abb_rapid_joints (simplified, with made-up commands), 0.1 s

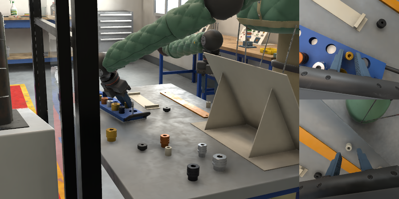R joints 31 28 -78 127 36 -103 34, 389 29 76, -1 0 -100, -80 61 0, 40. L joints 72 16 -108 68 -64 75 -117, 739 -28 42, -54 -19 -82, -34 94 0, 30. Torso joints 897. Base. Camera 1263 1331 462, -40 -88 -27, -91 41 1
T_ROB_R: MoveAbsJ [30.7,27.7,-78.3,126.6,36.4,-102.9,33.9], v10, fine, tool0;
T_ROB_R: g_MoveTo 39.7;
T_ROB_L: MoveAbsJ [72.0,16.4,-107.8,68.2,-63.8,75.0,-116.6], v10, fine, tool0;
T_ROB_L: g_MoveTo 29.6;
Set_torso [897.4];
Set_base [0.0,0.0,0.0];

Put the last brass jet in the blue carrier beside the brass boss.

T_ROB_L: MoveAbsJ [72.1,16.5,-107.8,68.4,-63.8,75.0,-116.5], v10, fine, tool0;
T_ROB_L: g_MoveTo 34.6;
